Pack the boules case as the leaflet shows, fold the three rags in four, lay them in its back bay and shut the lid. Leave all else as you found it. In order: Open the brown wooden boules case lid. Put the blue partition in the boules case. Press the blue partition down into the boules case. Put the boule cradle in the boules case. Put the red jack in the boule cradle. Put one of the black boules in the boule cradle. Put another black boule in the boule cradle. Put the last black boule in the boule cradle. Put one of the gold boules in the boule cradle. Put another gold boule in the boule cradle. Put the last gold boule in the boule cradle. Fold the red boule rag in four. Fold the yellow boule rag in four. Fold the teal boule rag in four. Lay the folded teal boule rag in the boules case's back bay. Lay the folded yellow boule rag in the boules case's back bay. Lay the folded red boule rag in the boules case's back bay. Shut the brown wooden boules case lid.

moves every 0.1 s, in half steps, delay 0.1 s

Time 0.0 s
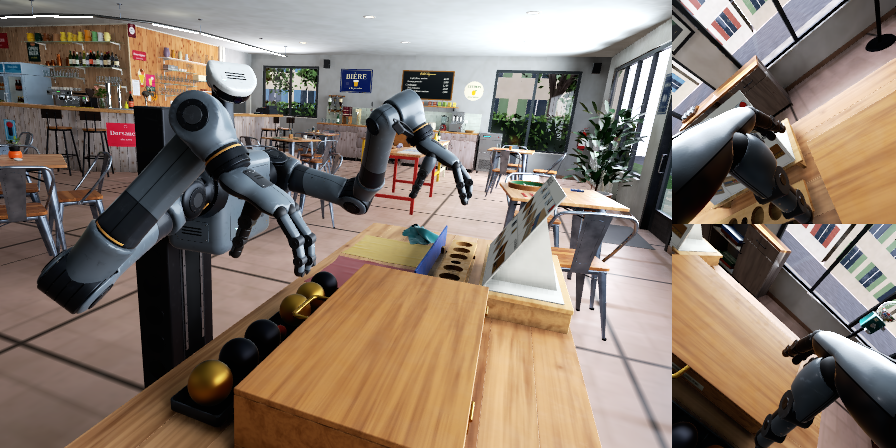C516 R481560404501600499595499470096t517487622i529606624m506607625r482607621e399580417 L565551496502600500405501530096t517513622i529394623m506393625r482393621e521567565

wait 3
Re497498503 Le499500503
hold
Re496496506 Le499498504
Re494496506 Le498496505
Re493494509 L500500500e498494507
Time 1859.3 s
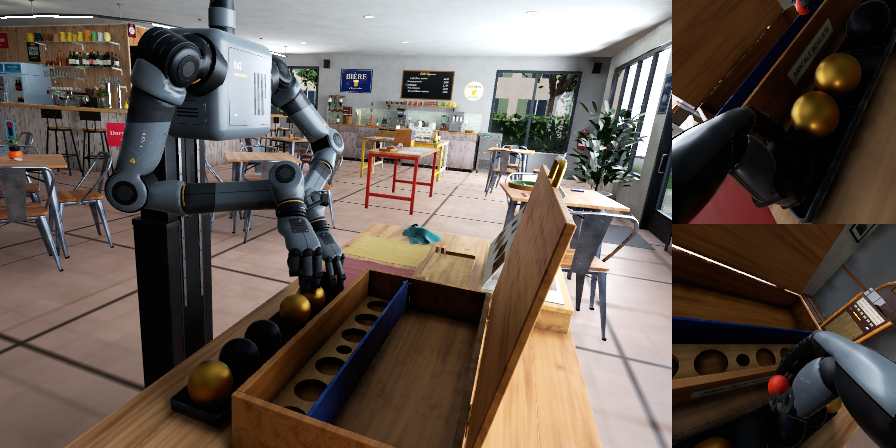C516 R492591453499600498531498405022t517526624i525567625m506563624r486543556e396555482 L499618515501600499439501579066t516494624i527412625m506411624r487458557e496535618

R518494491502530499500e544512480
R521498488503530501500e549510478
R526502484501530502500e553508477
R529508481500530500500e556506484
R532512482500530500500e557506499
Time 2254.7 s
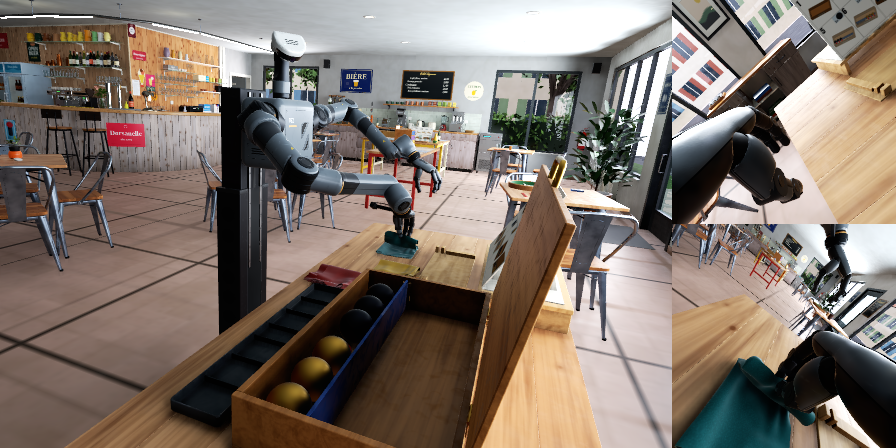C516 R568613629511597523540475588000t517544621i524558624m506557624r487552620e479553558 L604583701513599494413514548049t517486624i527421625m506420625r484420621e514506772

R500500500
hold
R499502496
R498506494
R494512489498500501500
R493514486
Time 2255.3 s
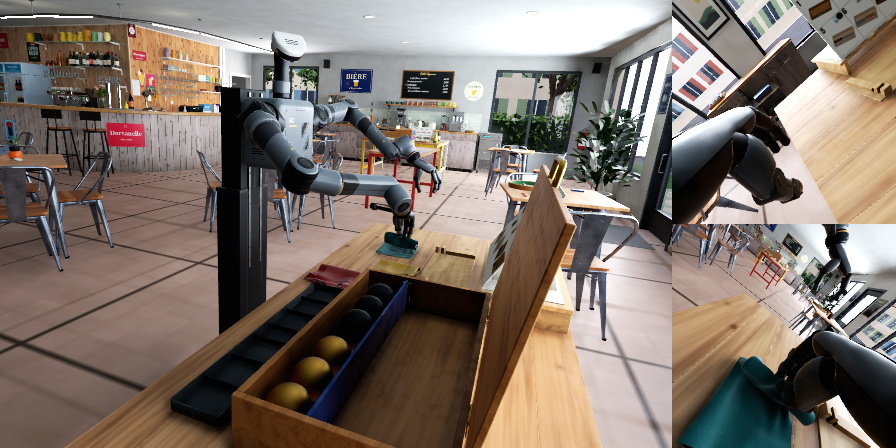C516 R568614628510597522540475588000t517544621i524558624m506557624r487552620e478553558 L604583701513599494413514548049t517486624i527421625m506420625r484420621e514506772

R493518486498500501500
R495520487498500501500
R495520487496500501500
R496518489494500502500
R495516491494500502500
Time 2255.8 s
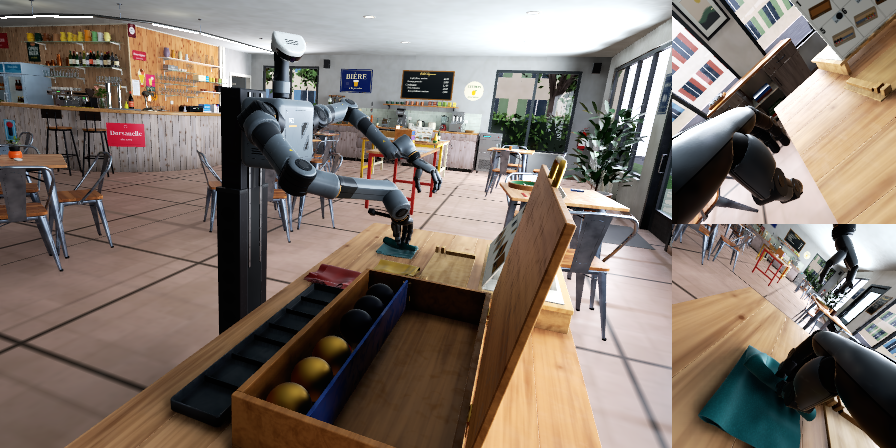C516 R566619624509598519541479589000t517544621i524558624m506557624r487552620e477554558 L604583701513599494413514548049t517486624i527421625m506420625r484420621e514506772

R495512493494500502500
R498510494
R501506496498500501500
hold
hold
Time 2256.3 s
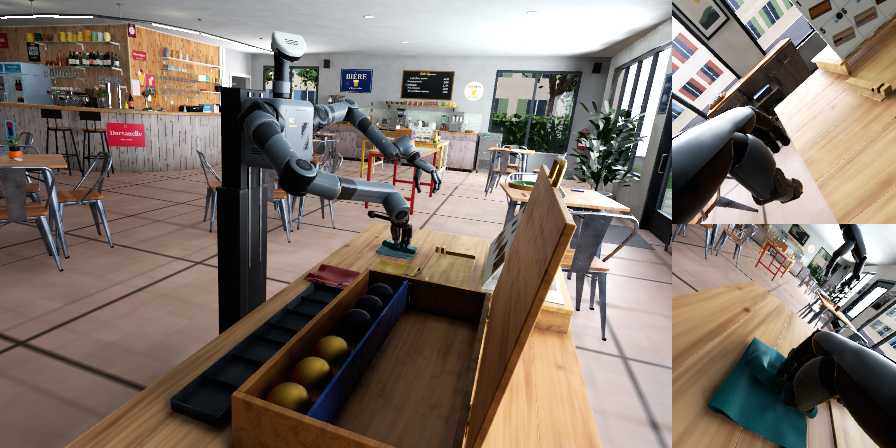C516 R566622623508598517541482589000t517544621i524558624m506557624r487552620e477554558 L604583701513599494413514548049t517486624i527421625m506420625r484420621e514506772

hold
R499500496494500502500
R498502494489500504500
R498500494487500505500
R497500497487500505500
R497500497491500503500t503520491i499484494m500492497r500501501
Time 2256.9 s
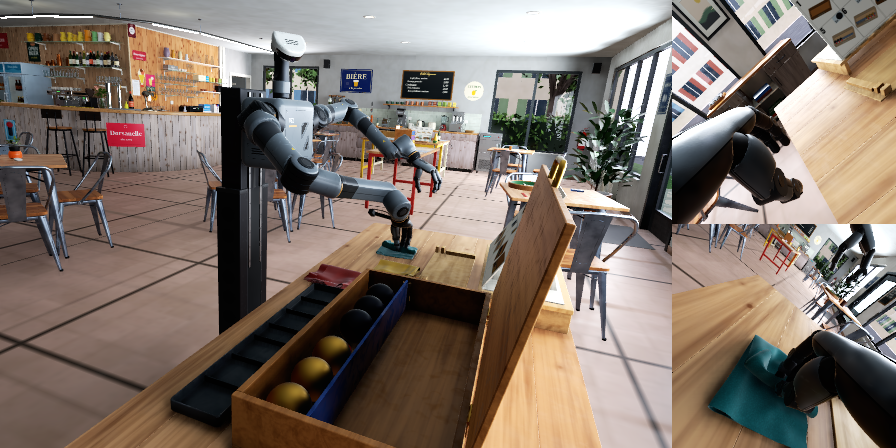C516 R565622622505599509541489590000t517544621i524558624m506557624r487552620e479552558 L604583701513599494413514548049t517486624i527421625m506420625r484420621e514506772

R497500497494500502500t501503499i500495498m500499499r500505501
R496500495494500502500t500491502i500502500m500503500r499508500
R496500495494500502500t500490502r499506500
R494500496495500504500t500485503i501507501m500507501r499508500
R494502496t500493502i500504501m500503501r500503500
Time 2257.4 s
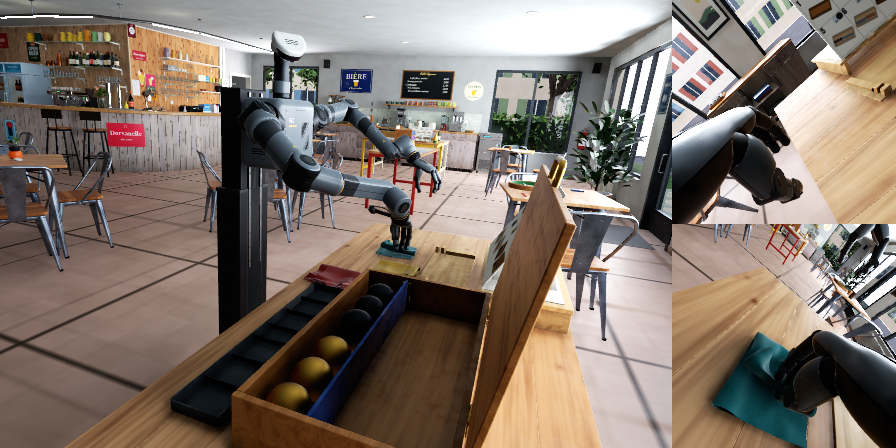C516 R564622620503600503541496591007t517536623i525559624m506560624r486560621e480551558 L604583701513599494413514548049t517486624i527421625m506420625r484420621e514506772

R496500495496500501500t500494500i501506500m500505500r500505500
R499500496496500501500
R498500494r500503500
R495502491t500499500i500501500
R493500486
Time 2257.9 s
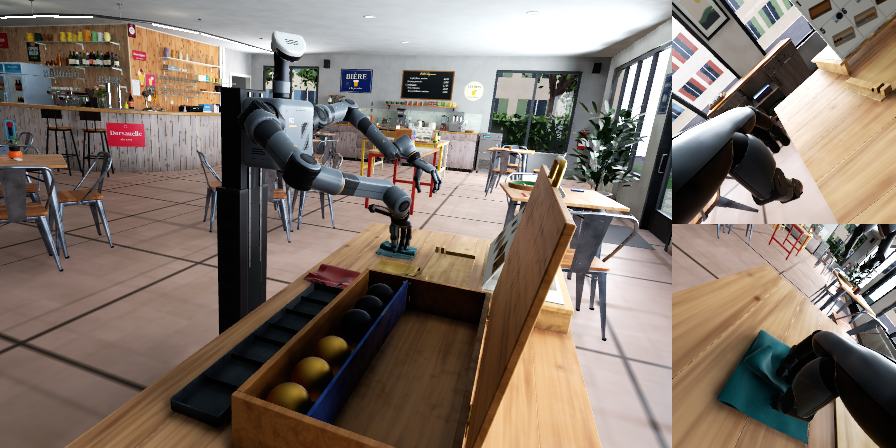C516 R563622619501600501541499591022t517528623i525566625m506566624r486566621e479550557 L604583701513599494413514548049t517486624i527421625m506420625r484420621e514506772

R492500484
R492500484e493490488
R492500484
R493498481
R492498484
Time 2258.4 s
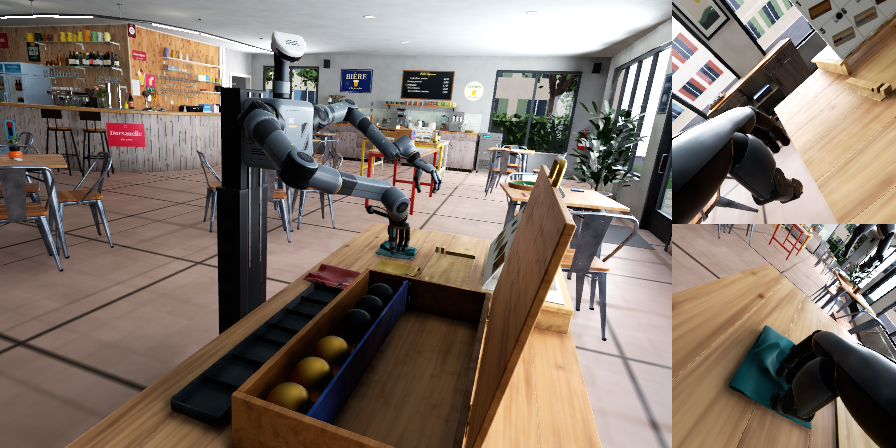C516 R561622615501600501541499591022t517527624i525566625m506566624r486566621e477549554 L604583701513599494413514548049t517486624i527421625m506420625r484420621e514506772

R492500484
R491500482
R491500482
R492498484
R493496486
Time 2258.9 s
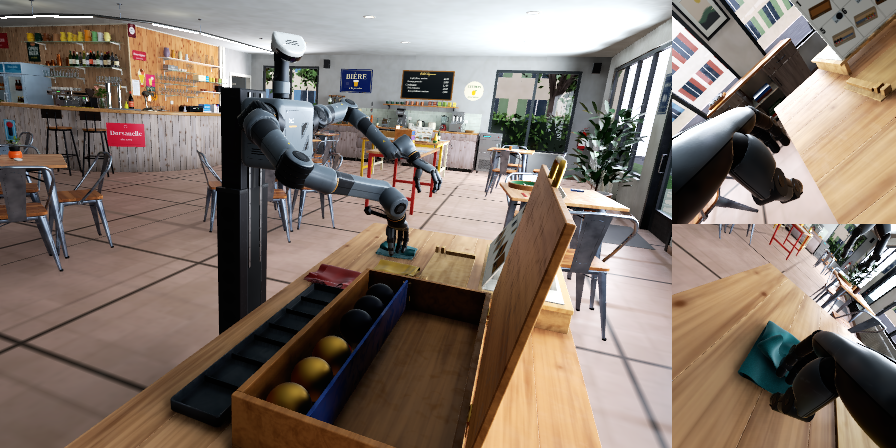C516 R559622610501600501542499591022t517527624i525566625m506566624r486566621e474548552 L604583701513599494413514548049t517486624i527421625m506420625r484420621e514506772

R493492486
R495488487
R497484491
R498482494
R500482494
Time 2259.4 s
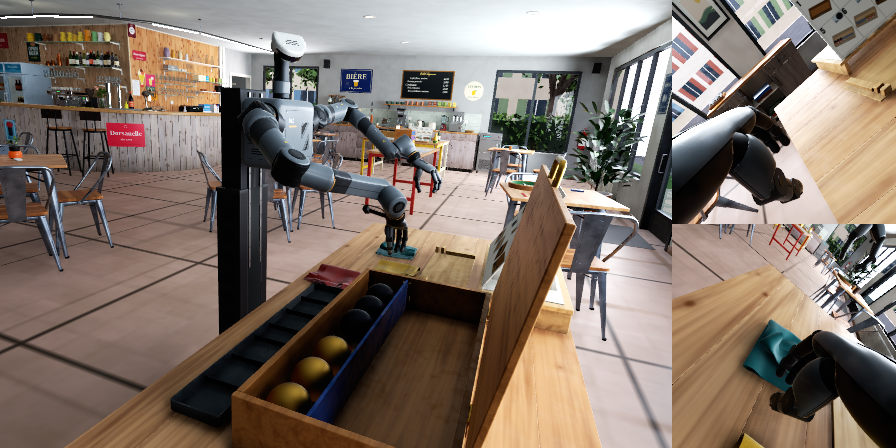C516 R558619607501600501542499591022t517527624i525566625m506566624r486566621e472546549 L604583701513599494413514548049t517486624i527421625m506420625r484420621e514506772

R499484492
R498484494
R499486496
R499488496
R497492497
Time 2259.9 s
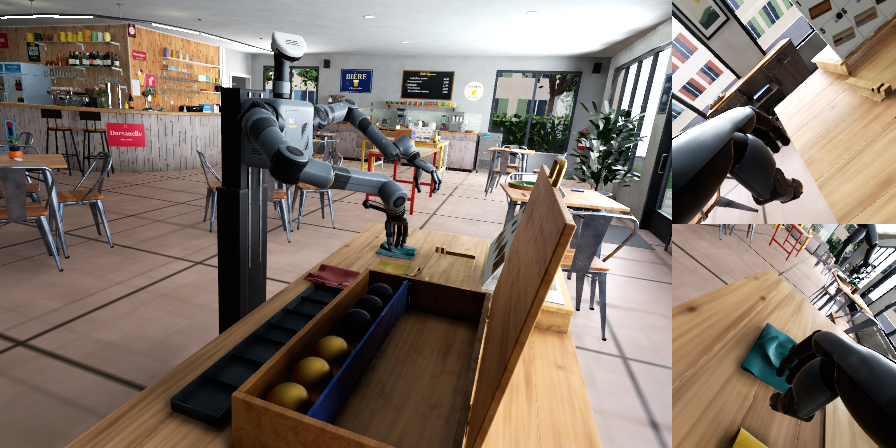C516 R558615606501600501542499591022t517527624i525566625m506566624r486566621e471544548 L604583701513599494413514548049t517486624i527421625m506420625r484420621e514506772

hold
hold
hold
R501496508t500503500i500499500r500499500
R504492518t501507498i500496499m500498499r500497500
R508490533t500502500i500499500m500499500
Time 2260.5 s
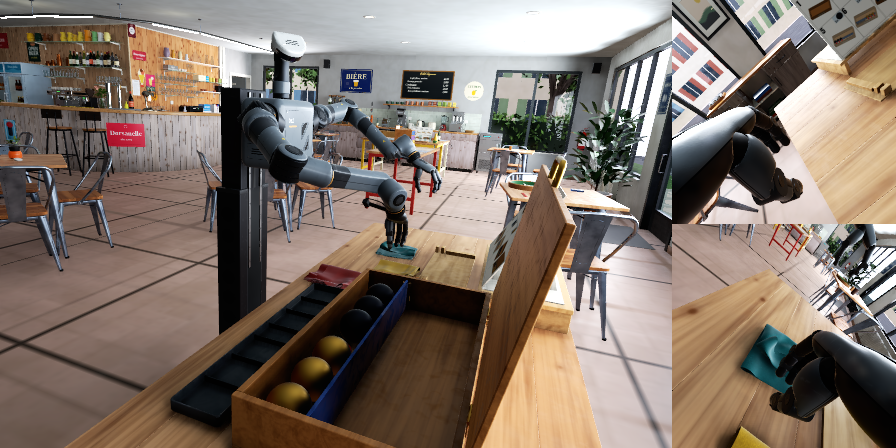C516 R557614606501600501542499591020t517529623i525566625m506566624r486566621e472544548 L604583701513599494413514548049t517486624i527421625m506420625r484420621e514506772

R509490543t501508498i500496499m500498500r500496500
R509490550t499498501i500500501m500499501r500498500
R508490552t499501501i500497501m500496501r500496500
R509492554t499500501i500497500m500495500
R509494554t500504499m500498499r500497500e526500520
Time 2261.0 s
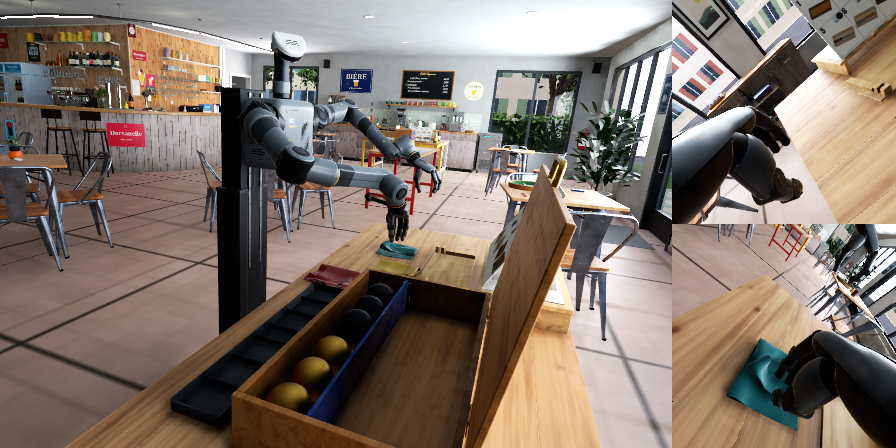C516 R560611619501600501542499591013t517532623i525562625m506562625r486560621e477546552 L604583701513599494413514548049t517486624i527421625m506420625r484420621e514506772

R510500556t502516495i499491497m500495498
R510506556t500501500i500499500m500499500r500499500
R509510554t501506498i500497499m500498499r500499500
R509516548t499494503i500502502m500500501
R506526534t500499500i500501500
